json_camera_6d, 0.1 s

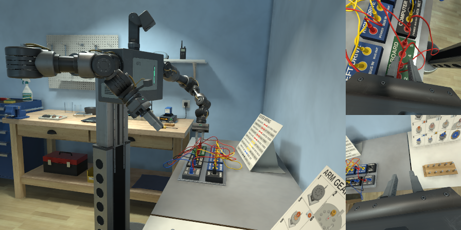R -51 39 865, 68 73 4, -10 16 -98, 32. L 171 171 1587, -14 90 -42, -98 -6 19, 25. Base. Camera 513, 3 -99 -16
{"right": {"position": [-0.051, 0.039, 0.865], "rotation": [0.722, -0.667, -0.182, -0.103, 0.157, -0.982], "gripper": 0.032}, "left": {"position": [0.171, 0.171, 1.587], "rotation": [-0.146, -0.440, -0.886, -0.979, -0.062, 0.192], "gripper": 0.025}, "base": [0.000, 0.000, 0.000]}

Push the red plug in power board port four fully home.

{"right": {"position": [-0.050, 0.039, 0.865], "rotation": [0.722, -0.667, -0.182, -0.103, 0.157, -0.982], "gripper": 0.032}, "left": {"position": [0.171, 0.185, 1.578], "rotation": [-0.147, -0.440, -0.886, -0.979, -0.061, 0.192], "gripper": 0.024}, "base": [0.000, 0.000, 0.000]}
